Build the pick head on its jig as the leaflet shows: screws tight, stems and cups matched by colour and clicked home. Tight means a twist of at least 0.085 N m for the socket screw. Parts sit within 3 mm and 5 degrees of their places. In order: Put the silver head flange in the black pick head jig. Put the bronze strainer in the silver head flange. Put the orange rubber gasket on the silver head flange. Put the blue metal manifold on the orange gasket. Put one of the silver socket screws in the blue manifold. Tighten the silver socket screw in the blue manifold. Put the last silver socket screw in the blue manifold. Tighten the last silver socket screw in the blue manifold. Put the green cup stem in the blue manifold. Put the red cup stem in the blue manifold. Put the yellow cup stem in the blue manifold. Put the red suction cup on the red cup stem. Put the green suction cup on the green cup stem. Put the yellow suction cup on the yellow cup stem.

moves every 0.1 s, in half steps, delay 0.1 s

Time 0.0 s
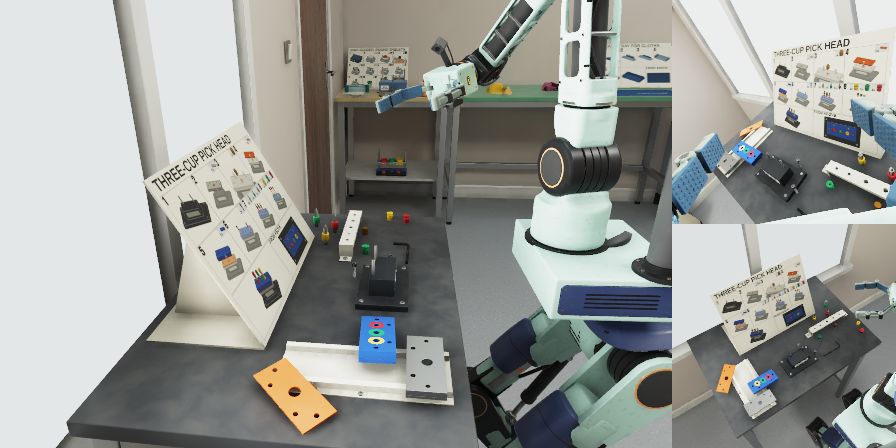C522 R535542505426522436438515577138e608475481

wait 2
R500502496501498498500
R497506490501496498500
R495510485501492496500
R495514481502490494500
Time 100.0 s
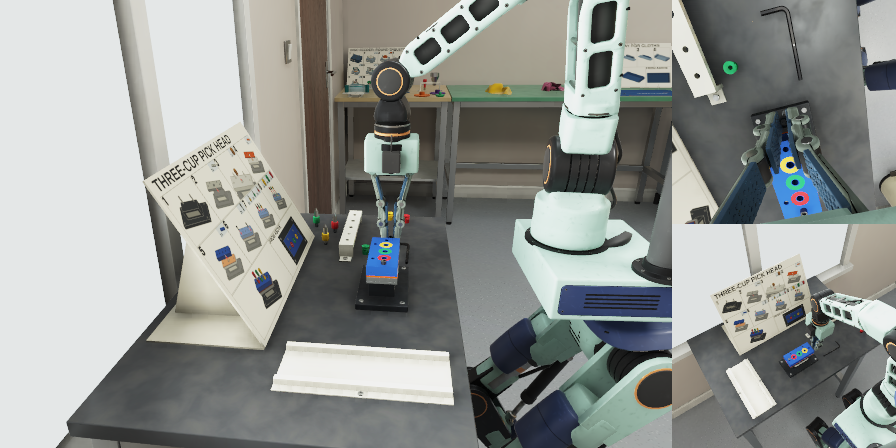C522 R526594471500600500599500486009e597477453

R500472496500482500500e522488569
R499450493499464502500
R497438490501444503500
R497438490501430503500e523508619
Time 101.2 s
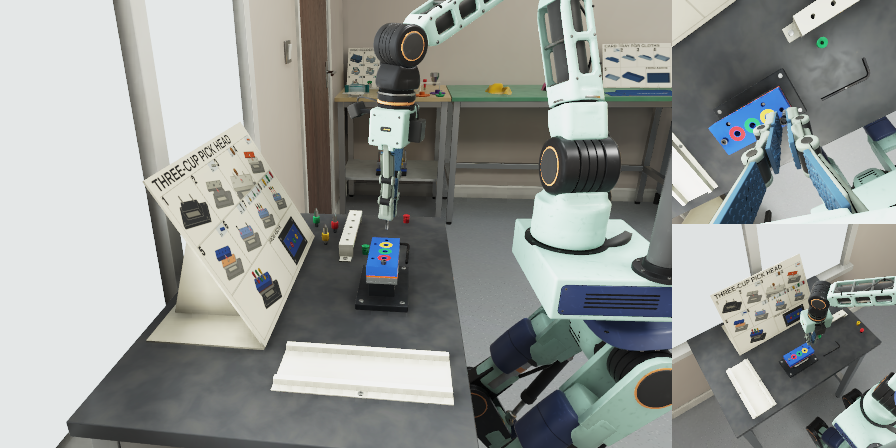C522 R523581464494600500534502594009e601479500

R498506495502474501500e491508516
R501502498500492500500
hold
hold
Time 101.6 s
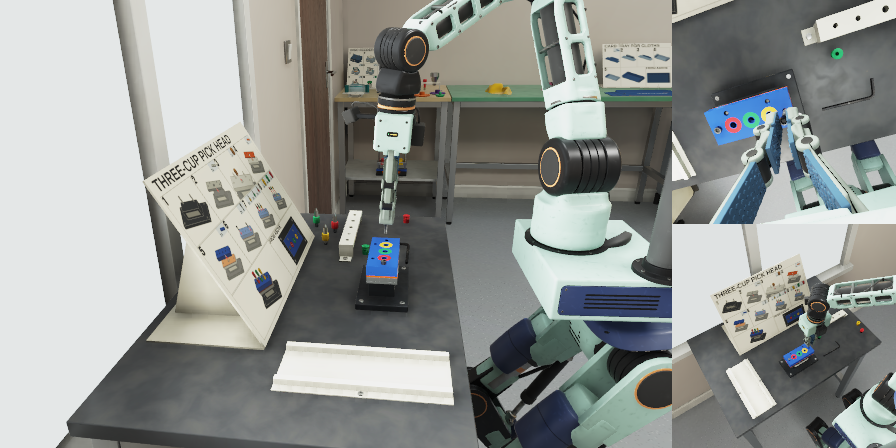C522 R523582463494600500518501598009e599481504

R500504500497500497500
R500510500496500494500
R497512501494500493500
R498512499496500494500
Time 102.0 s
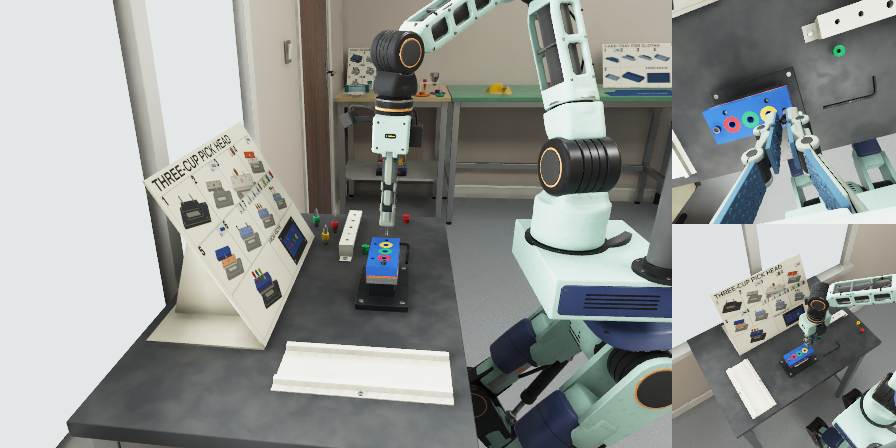C522 R523583463496600498518503598009e598482505

R500512500497500497500
R502512501
hold
R500502500
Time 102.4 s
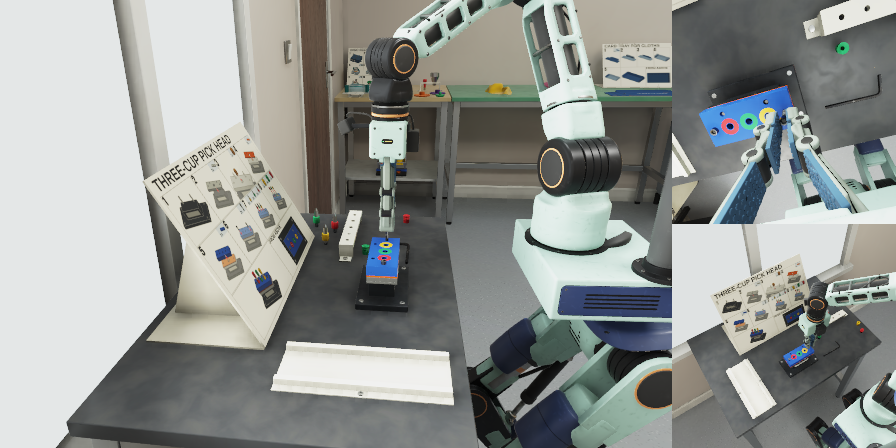C522 R523586463499600496518504598009e595483506

hold
hold
R500508500
R500516500
R500522500
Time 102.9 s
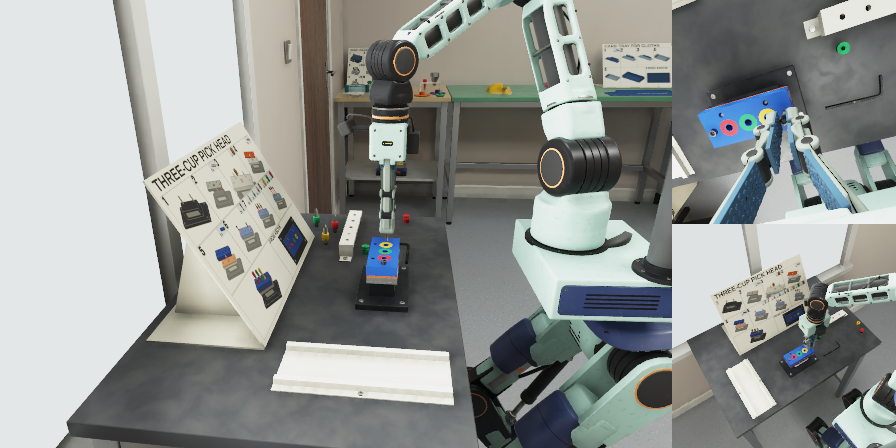C522 R523587463499600496518504598009e595483506

R500520500500504500500
R500512500501526498500
R500502500501554498500e509478450
R500498500503584497500
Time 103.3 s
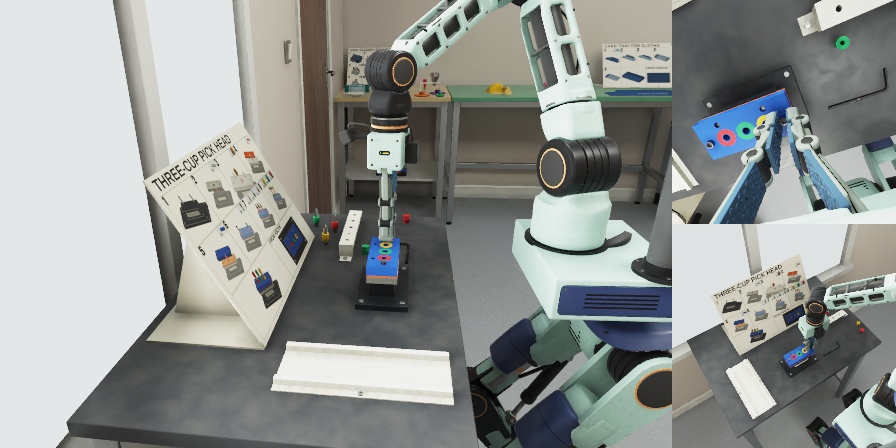C522 R523591463499600496531504595009e593483505

R500498500505606498500
R501498498505614498500
R501498498505616498500
R500496500503614499500
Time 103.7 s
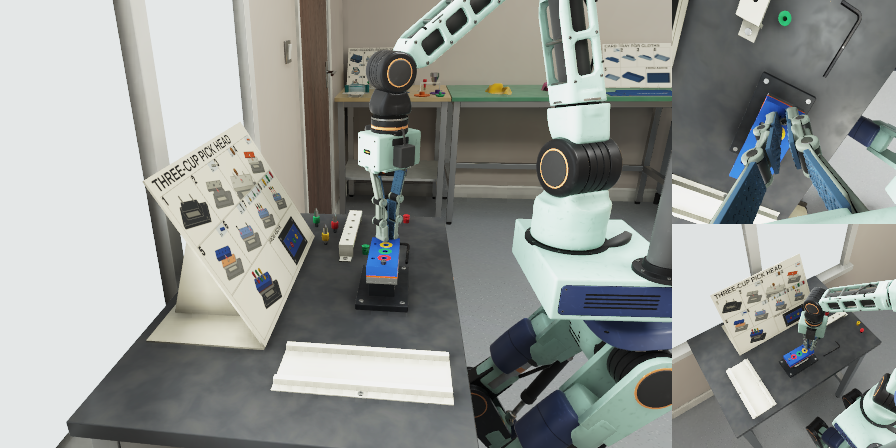C522 R523590463499600499589501546009e596477487

R500496500500614500500
R501498498500614500500
R499498497500616500500
R499498497500614500500
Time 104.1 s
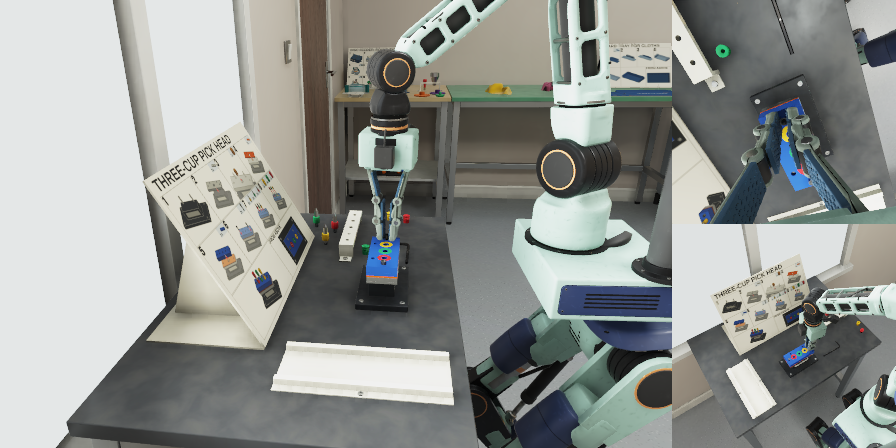C522 R523590463500600500592500462009e598475477

R498498499500614500500
R498496499498614499500
R498496499498614499500
R499498497500614500500
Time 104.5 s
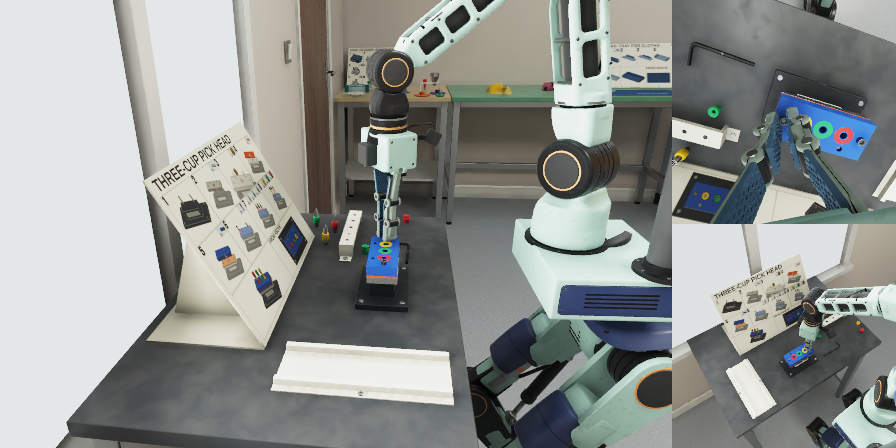C522 R523590463500600500531500405009e598475475

R499498497500616500500
R498498499499616502500
R496496499499614502500
R498496499499616502500
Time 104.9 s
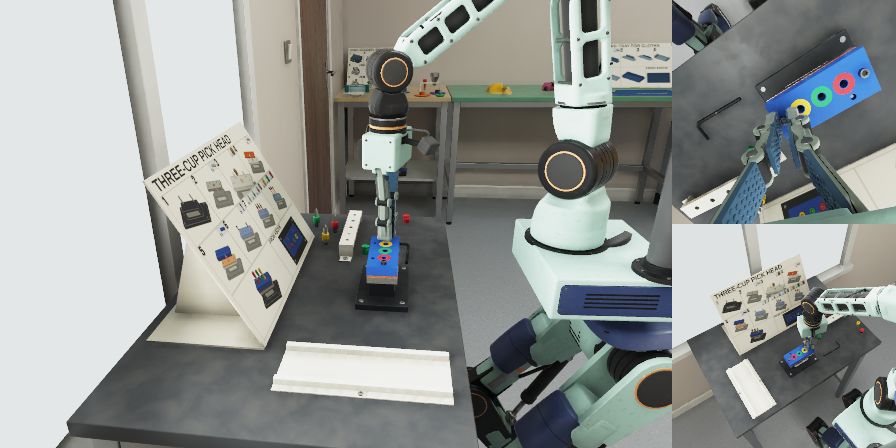C522 R523590463500600500448501415009e598475474

R498496499499616502500
R498496499499614502500
R498496499500616500500
R498496499500614500500
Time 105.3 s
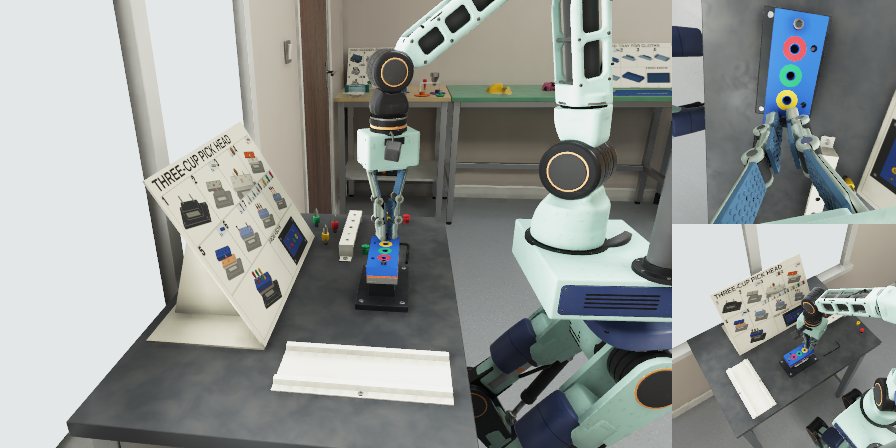C522 R523590463500600500401500484009e598475473

R498494499499612502500
R498494499499594502500
R498494499500570500500
R498494499500538500500
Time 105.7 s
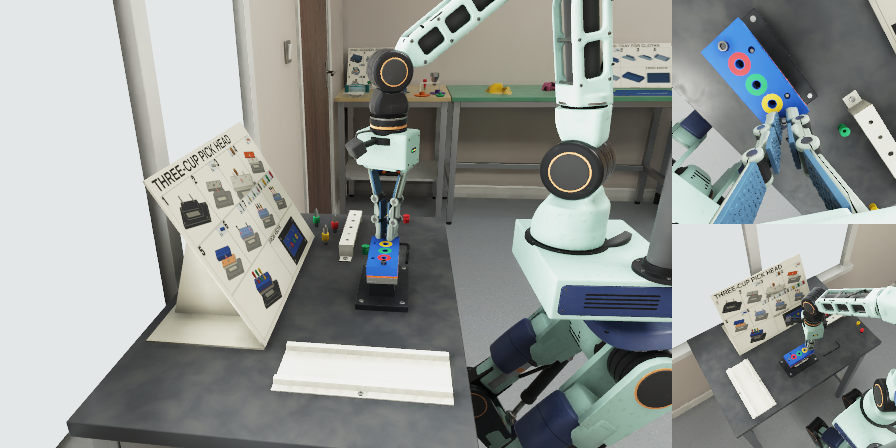C522 R523590463500600500417500556009e598475473

hold
hold
R498494499499498502515
R498494499499500502509
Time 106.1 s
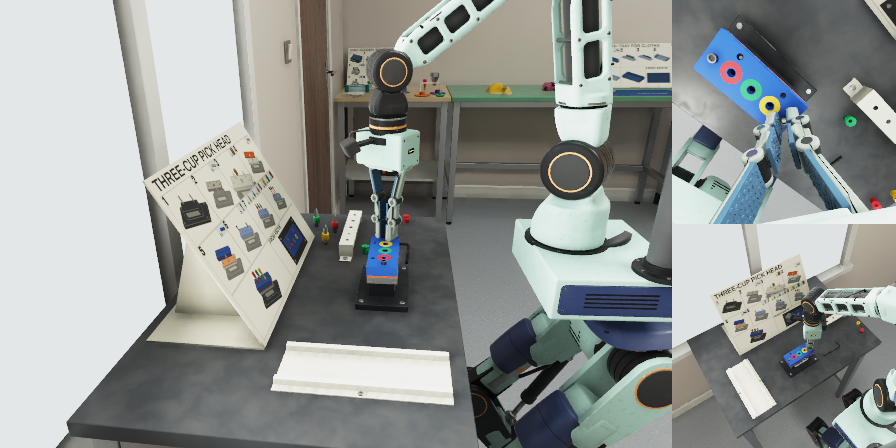C522 R523590463500600500424500565009e598475473

R500496500500500500500
hold
hold
hold
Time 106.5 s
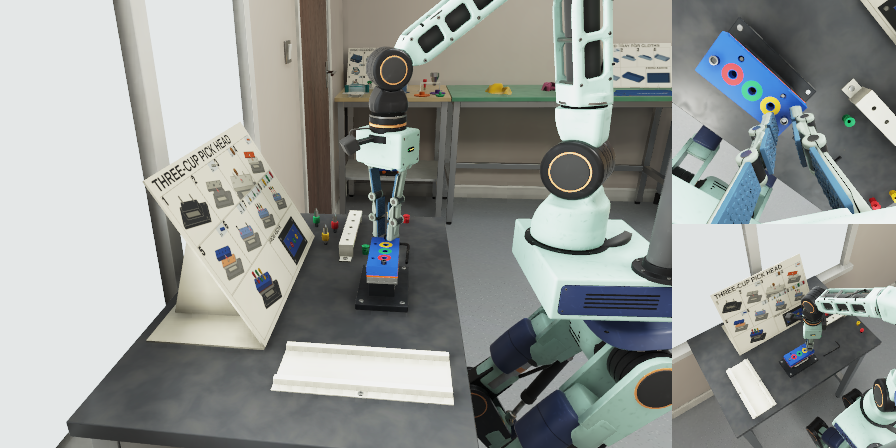C522 R523589463500600500424500565018e598475472

R500500500500496500500
R500500500500474500500
R500502500500446500500
R501502503500416500500
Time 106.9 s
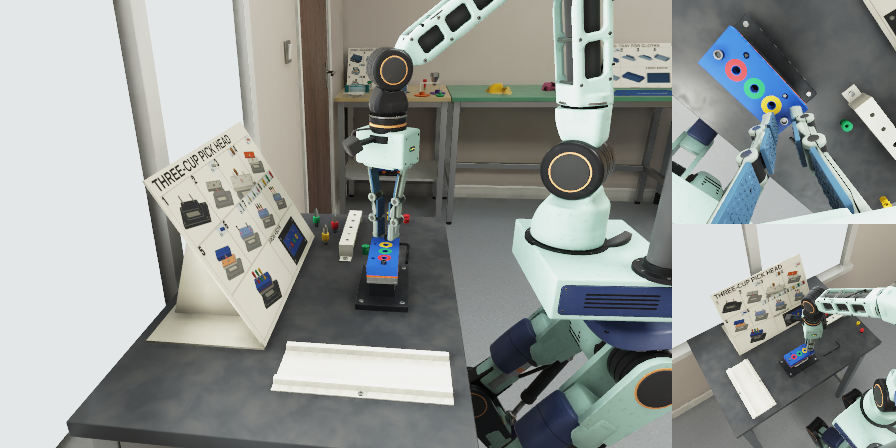C522 R523589463500600500416500554018e598475472

R501502503500396500500
R502502501500388500500e498500510
R502502501501384498500
R501500503501386498500
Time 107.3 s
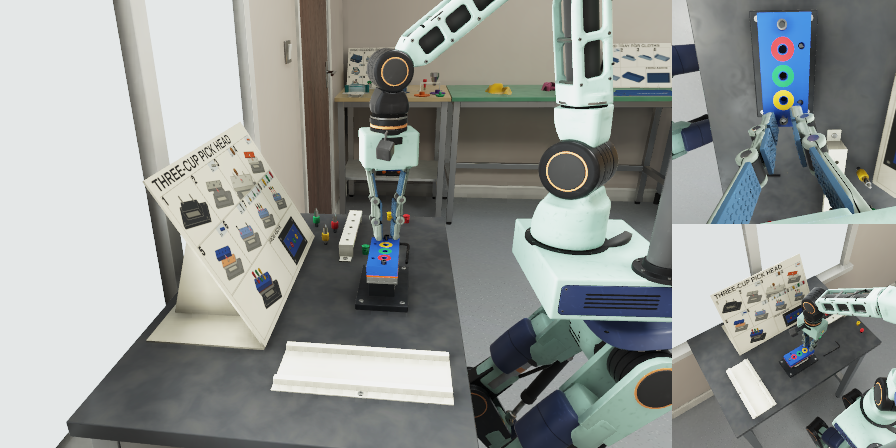C522 R523590463500600500402500480018e598475473

R501500498500382500500
R501500498500384500500
R500500500500386500500
R500500500500386500500
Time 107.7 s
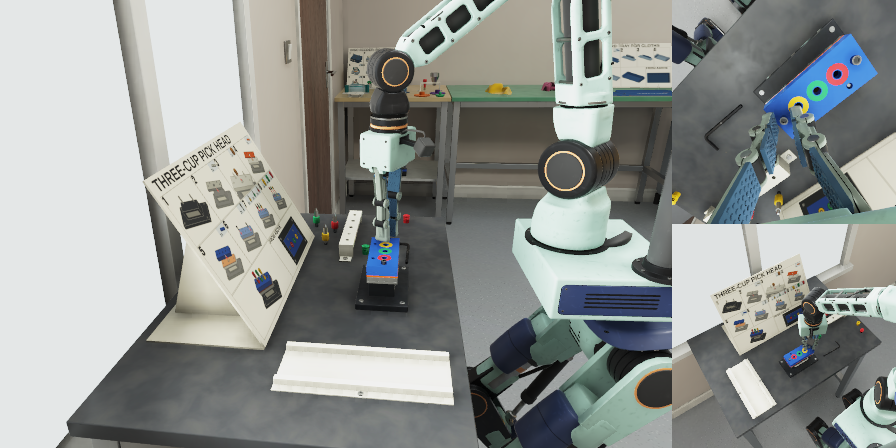C522 R523590463500600500452500412018e598475474

R500500500501386498500
R500500500501386498500
R500500500500384500500e497502512
R500500500500384500500
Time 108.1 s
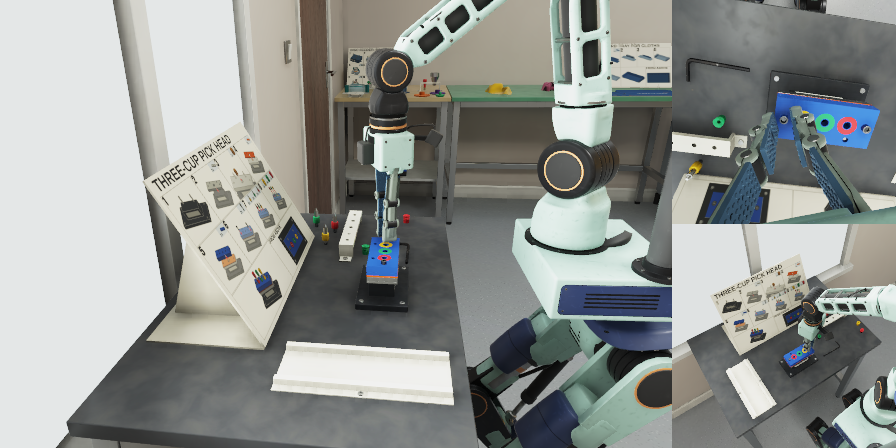C522 R523590463500600500535500406018e598475475

R500500500500384500500
R501500498500384500500
R500500500500384500500
R500502500501384498500
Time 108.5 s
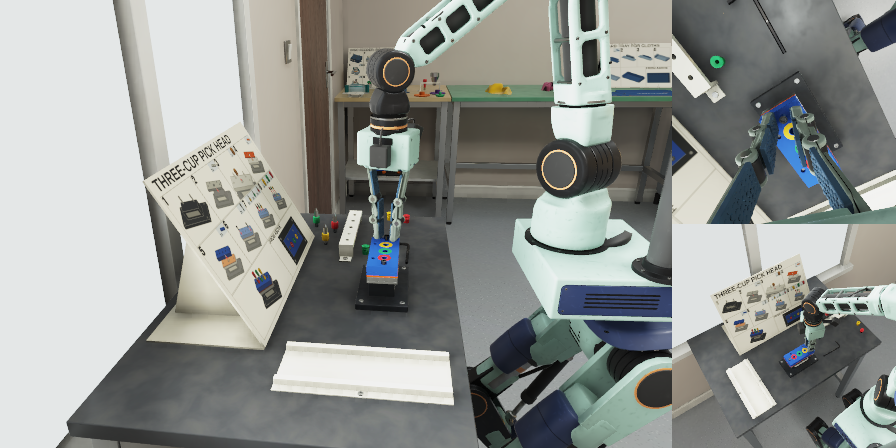C522 R523590463500600500594501467018e598475477

R500502500501386498500e493504527
R500500500500384500500
R500500500500386500500e494508543
R500500500500384500500
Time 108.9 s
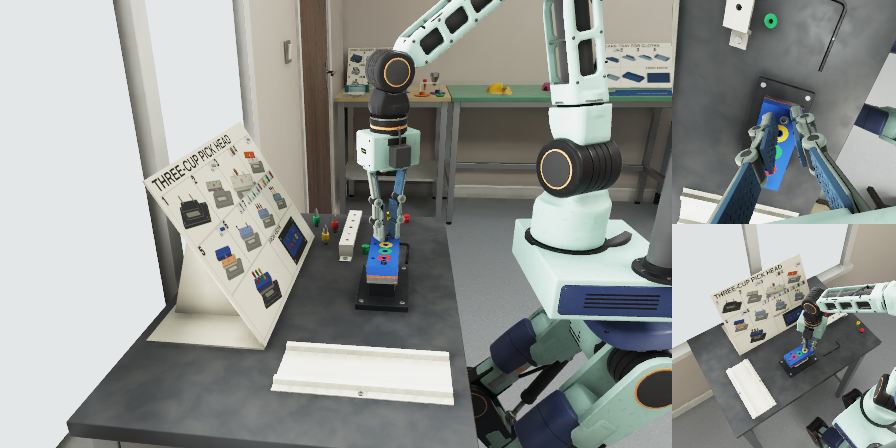C522 R523590463500600500586500551018e597476481

R499500502498390499500
R500500500500408500500
R498500499500432500482
R501500498500462500500
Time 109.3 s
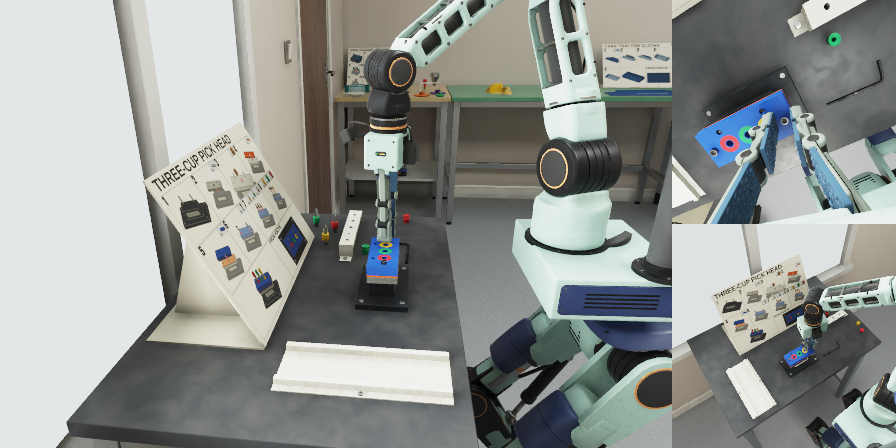C522 R523590463500600500528500596018e594479495

hold
hold
hold
hold
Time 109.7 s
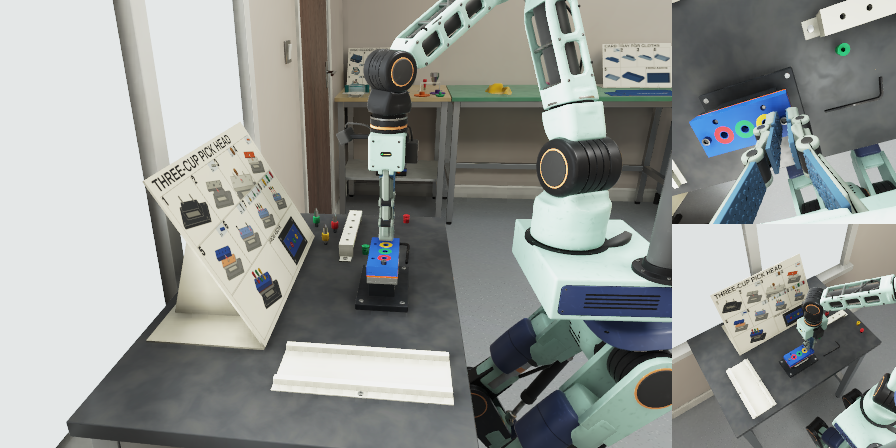C522 R523590463500600500518500598009e593480499

R500500500500504500500
R500500500500526500500
R500500500500554500500
R501500498500582500500
R501500498500604500500
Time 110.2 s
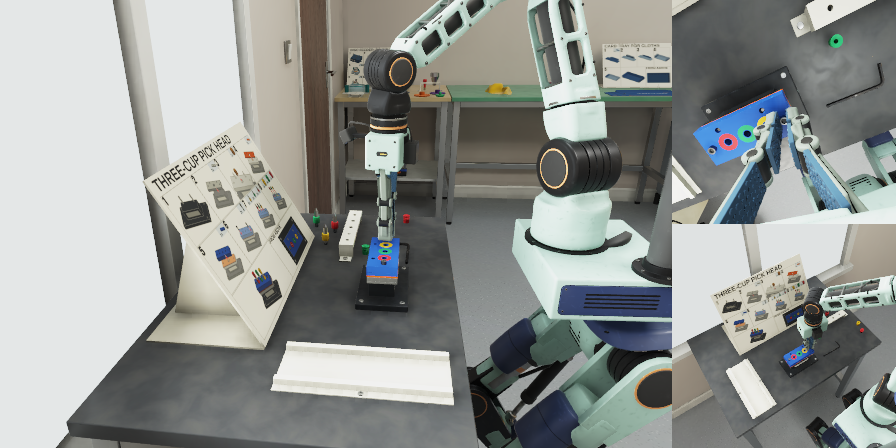C522 R523590463500600500537500593009e594479495

R501500498500612500500
R500500500500616500500
R500500500502614501500
R500500500502616501500
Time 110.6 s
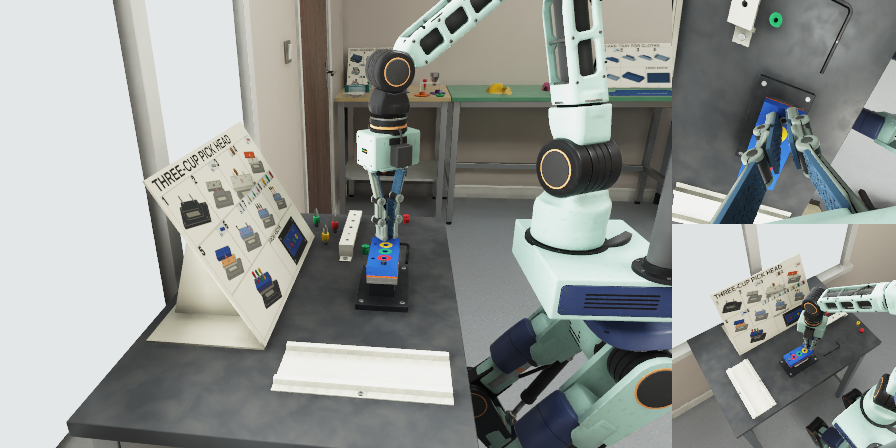C522 R523590463500600500593500536009e597476481

R500500500500616500500
R498500499500614500500
R498500499500616500500
R498500499500614500500
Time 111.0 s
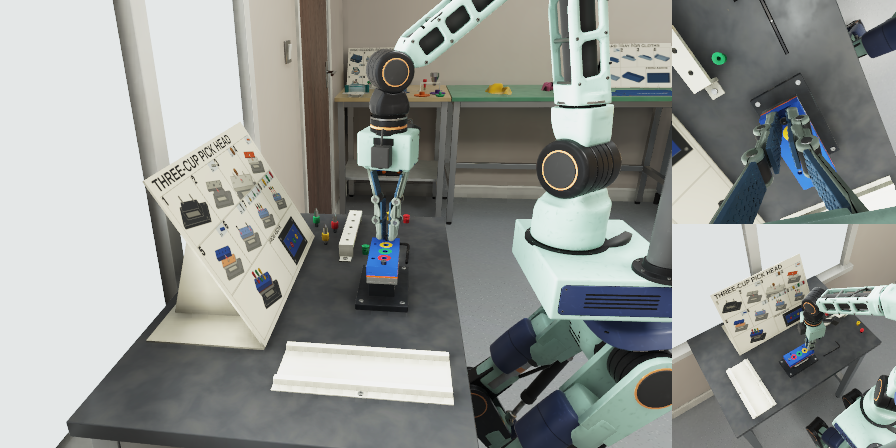C522 R523590463500600500588500452009e597475476

R500500500500616500500
R500500500499616502500
R500500500500616500500
R500500500500614500500
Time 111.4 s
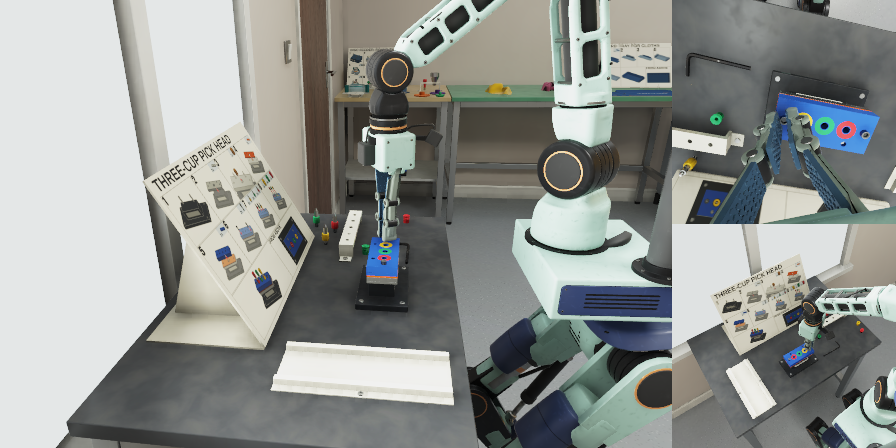C522 R523590463500600500521500402009e598475474

R500500500500614500500
R500500500500614500500
R499498502500616500500
R499498502500614500500
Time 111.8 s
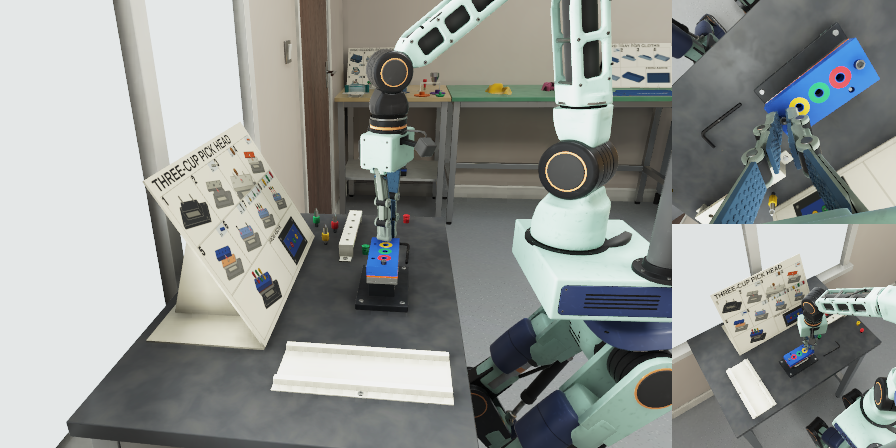C522 R523590463500600500439500421009e598475474

R500498500500614500500
R500498500500616500500
R500498500502616501500
R500498500502612501500
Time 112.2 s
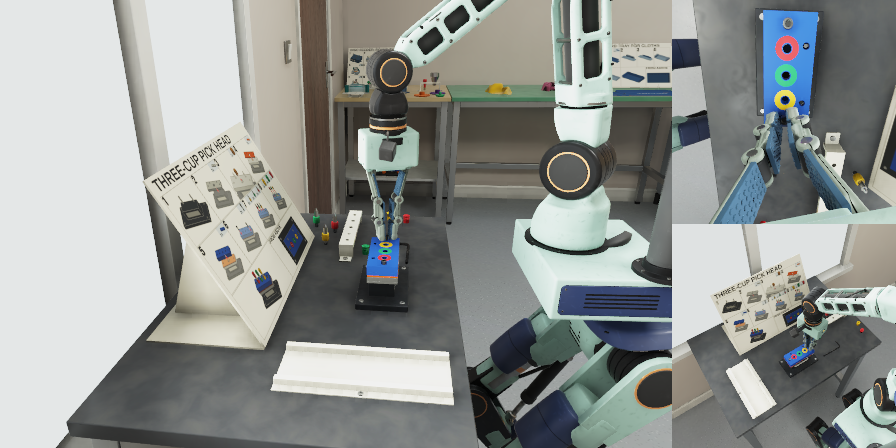C522 R523590463500600500400500495009e598475473

R500500500500592500500
R500500500500570500500
R500498500500540500500
hold
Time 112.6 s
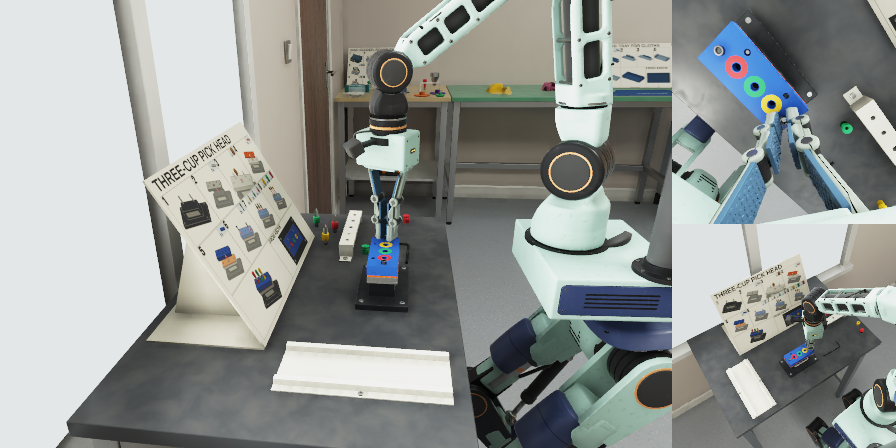C522 R523590463500600500420500560009e598475473

hold
hold
hold
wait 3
R500498500500500500514
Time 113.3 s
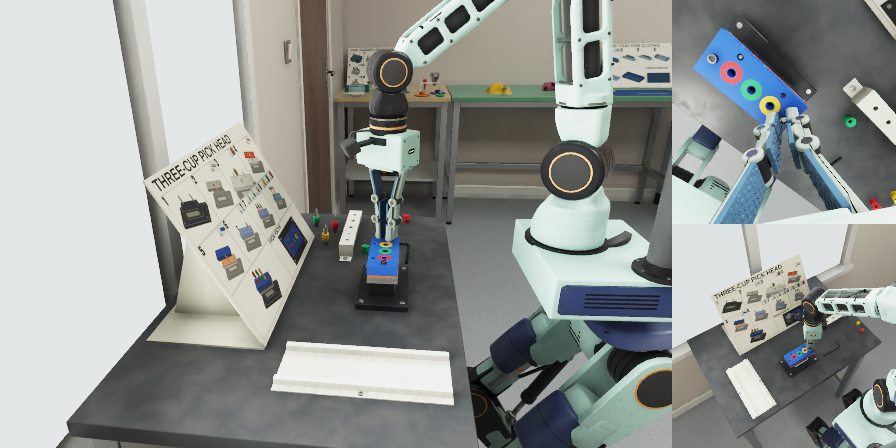C522 R523590463500600500424500565009e598475472

R500498500500500500509
hold
hold
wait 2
R500500500500486500500
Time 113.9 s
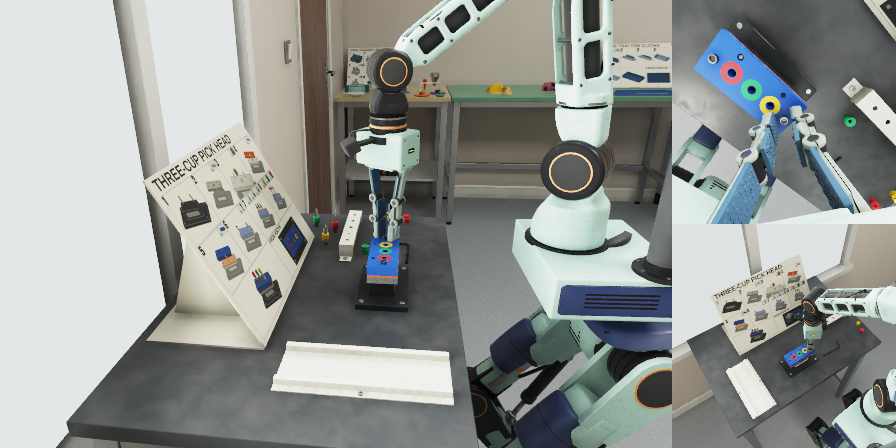C522 R523590463500600500424500565018e598475472

R500500500500460500500
R500500500500432500500
R500500500500406500500
R500500500500390500500e501500509
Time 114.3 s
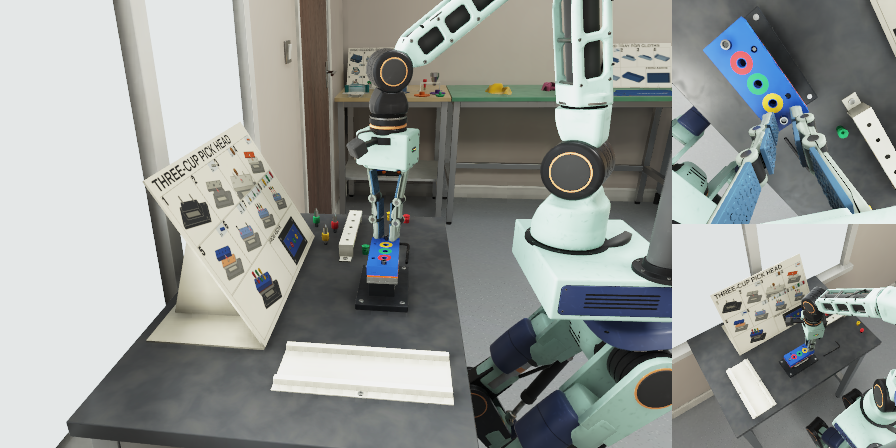C522 R523590463500600500409500541018e598475472

R500500500500386500500
R501500503500384500500
R501500498500386500500
R501500498500386500500
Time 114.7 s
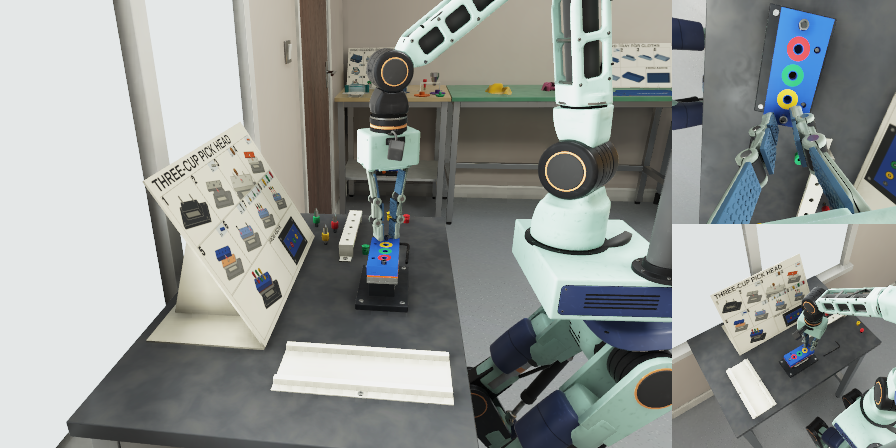C522 R523590464500600500409500458018e598475473

R500500500501384498500
R500500500501386498500
R500500500500386500500
R500500500500384500500
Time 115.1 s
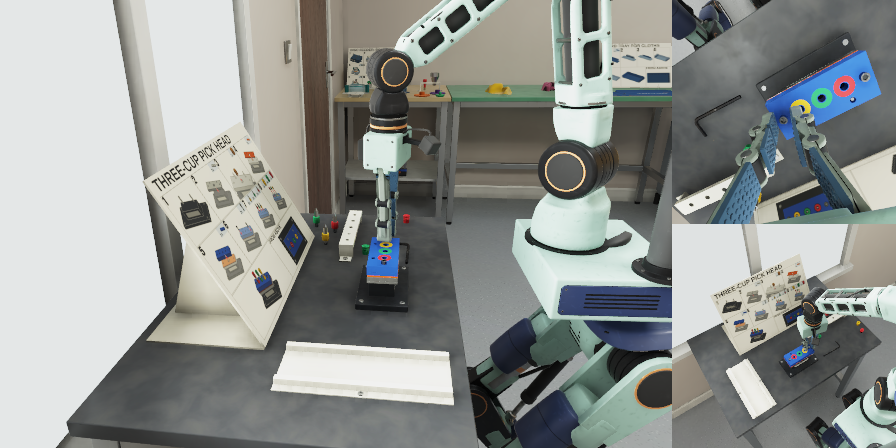C522 R523590463500600500472500404018e598475474

R500500500500384500500e497500512
R500502500501386498500
R499502502500384500500
R501500498500382500500
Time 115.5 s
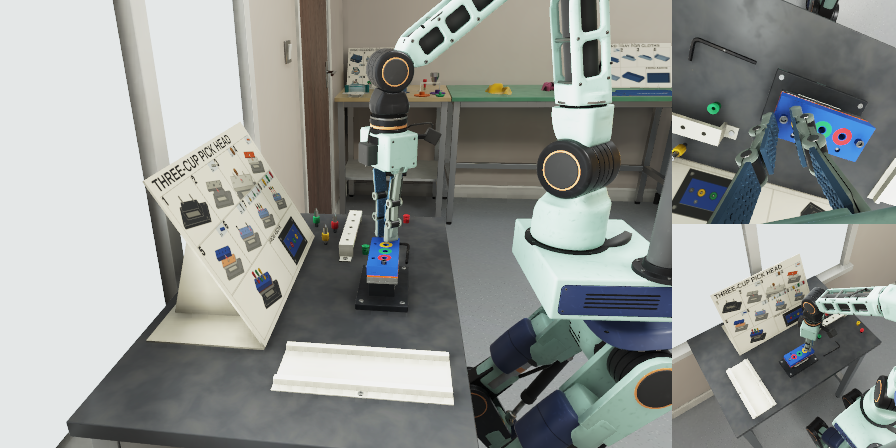C522 R523590464500600500554500416018e598475476

R501500498500384500500
R500500500500384500500
R499500502500386500500e497502518
R500500500500384500500
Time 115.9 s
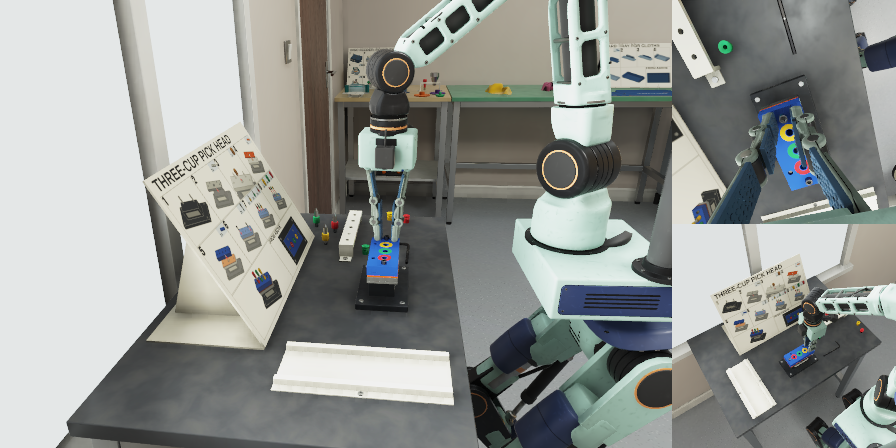C522 R523590463500600500599500487018e598475477

R500500500500384500500
R501500498500384500500
R502500501501384498500e488512556
R499500502500396500500
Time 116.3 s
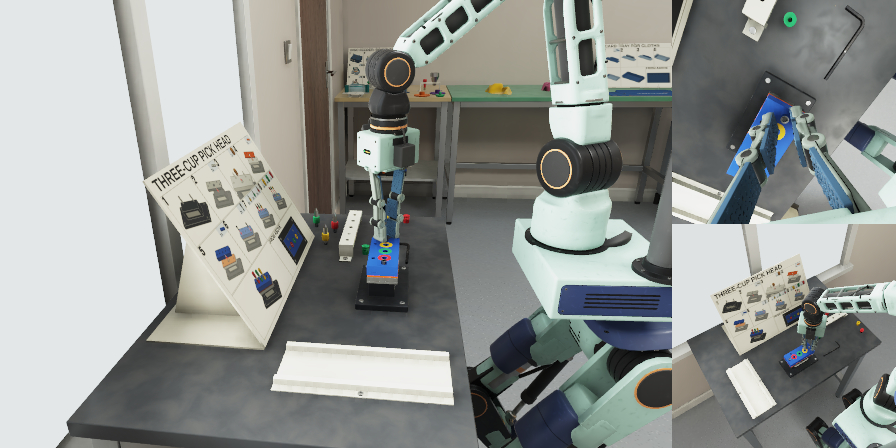C522 R523590463500600500574500567018e597476483

R497500501500418500500
R501500498500446500482
R501502498500476500500
hold
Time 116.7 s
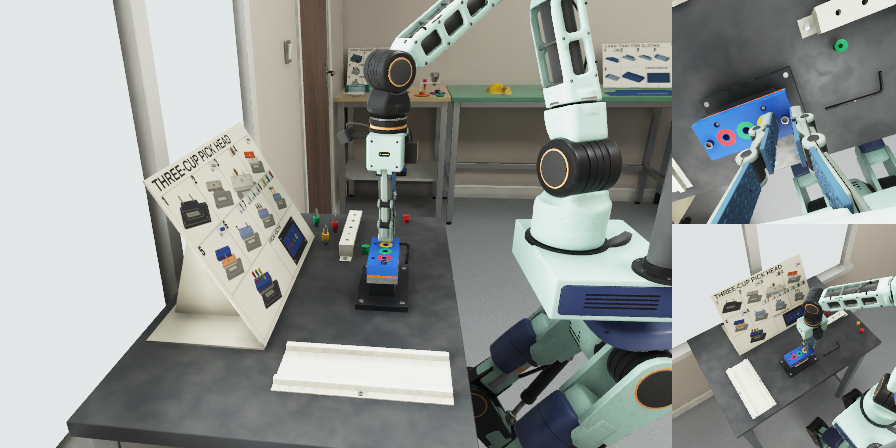C522 R523590463500600500520500598017e594479494

R500500500
hold
hold
R500500500500514500500
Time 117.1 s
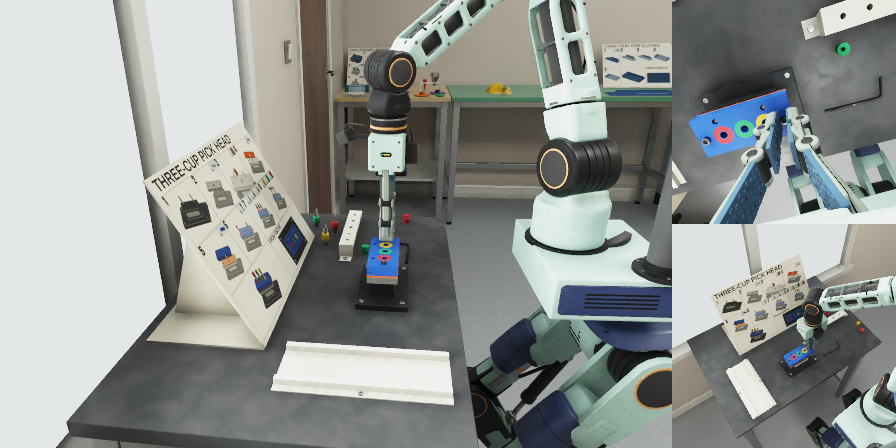C522 R523590463500600500518500598009e594479495

R500500500500540500500
R500500500500570500500
R500500500500594500500
R500500500500610500500
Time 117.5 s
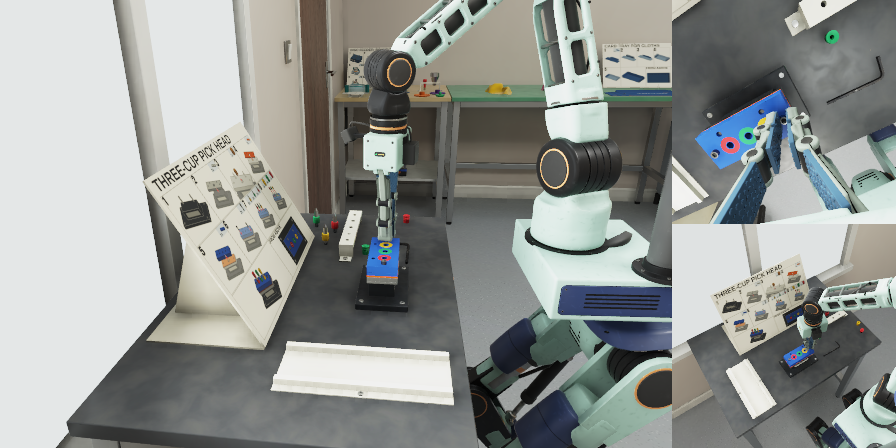C522 R523590463500600500545500589009e595477489

R500500500502614501500
R500500500502614501500
R500500500502614501500
R500500500500616500500
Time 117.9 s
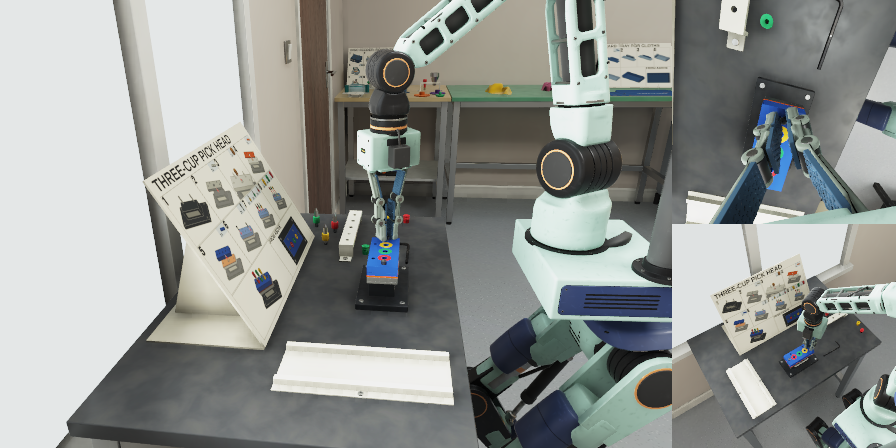C522 R523590463500600500597500526009e597475479

R500500500500614500500
R500500500500616500500
R500500500500616500500
R500500500500616500500
